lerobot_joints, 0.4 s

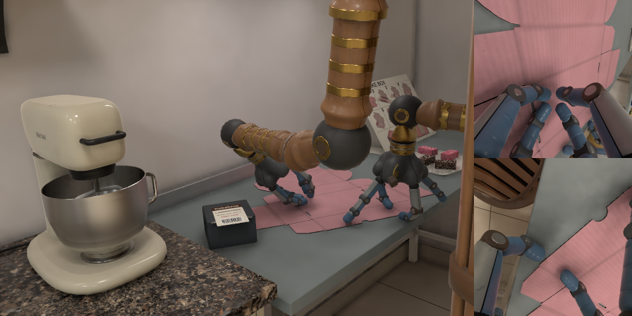R joints -21 -20 -14 114 -9 -89 38, 343 -44 863, 12 -1 -99, 99 -8 12, 39, tips 0 -29 162, 144 0 160, 0 30 163, -146 0 158. L joints -13 6 24 84 38 -103 119, 539 125 887, -11 -66 -74, 61 -64 48, 19, tips 0 20 179, 18 1 178, -1 -18 178, -20 0 179. Torso joints 607. Base. Camera -509 680 1351, 91 -31 -27, -34 -94 -8
{"right_j1.pos": -21.1, "right_j2.pos": -20.3, "right_j3.pos": -13.9, "right_j4.pos": 114.5, "right_j5.pos": -9.2, "right_j6.pos": -89.3, "right_j7.pos": 38.2, "right_grip.pos": 20, "right_thumb_x.pos": 0.0, "right_thumb_y.pos": -29.0, "right_thumb_z.pos": 162.4, "right_index_x.pos": 143.8, "right_index_y.pos": -0.1, "right_index_z.pos": 159.6, "right_middle_x.pos": 0.0, "right_middle_y.pos": 29.8, "right_middle_z.pos": 162.9, "right_ring_x.pos": -145.7, "right_ring_y.pos": -0.1, "right_ring_z.pos": 157.5, "left_j1.pos": -13.4, "left_j2.pos": 5.8, "left_j3.pos": 23.9, "left_j4.pos": 83.9, "left_j5.pos": 37.7, "left_j6.pos": -102.6, "left_j7.pos": 119.2, "left_grip.pos": 10, "left_thumb_x.pos": 0.0, "left_thumb_y.pos": 20.4, "left_thumb_z.pos": 179.1, "left_index_x.pos": 18.2, "left_index_y.pos": 0.5, "left_index_z.pos": 178.2, "left_middle_x.pos": -0.7, "left_middle_y.pos": -18.1, "left_middle_z.pos": 178.3, "left_ring_x.pos": -19.8, "left_ring_y.pos": -0.1, "left_ring_z.pos": 179.0, "t1.pos": 606.8, "forward.pos": 0.0, "left.pos": 0.0, "turn_left.pos": 0.0}

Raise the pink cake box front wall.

{"right_j1.pos": -20.9, "right_j2.pos": -19.5, "right_j3.pos": -13.7, "right_j4.pos": 113.7, "right_j5.pos": -9.0, "right_j6.pos": -89.3, "right_j7.pos": 37.9, "right_grip.pos": 21, "right_thumb_x.pos": 0.0, "right_thumb_y.pos": -30.9, "right_thumb_z.pos": 163.8, "right_index_x.pos": 147.0, "right_index_y.pos": -0.1, "right_index_z.pos": 156.4, "right_middle_x.pos": 0.0, "right_middle_y.pos": 29.8, "right_middle_z.pos": 163.5, "right_ring_x.pos": -145.8, "right_ring_y.pos": -0.1, "right_ring_z.pos": 157.5, "left_j1.pos": -13.4, "left_j2.pos": 5.7, "left_j3.pos": 23.9, "left_j4.pos": 82.1, "left_j5.pos": 37.8, "left_j6.pos": -101.1, "left_j7.pos": 118.2, "left_grip.pos": 22, "left_thumb_x.pos": 0.0, "left_thumb_y.pos": 20.2, "left_thumb_z.pos": 179.0, "left_index_x.pos": 44.2, "left_index_y.pos": -6.2, "left_index_z.pos": 186.3, "left_middle_x.pos": 10.3, "left_middle_y.pos": -42.1, "left_middle_z.pos": 186.3, "left_ring_x.pos": -20.2, "left_ring_y.pos": -0.2, "left_ring_z.pos": 179.1, "t1.pos": 605.4, "forward.pos": 0.2, "left.pos": -0.1, "turn_left.pos": 0.0}
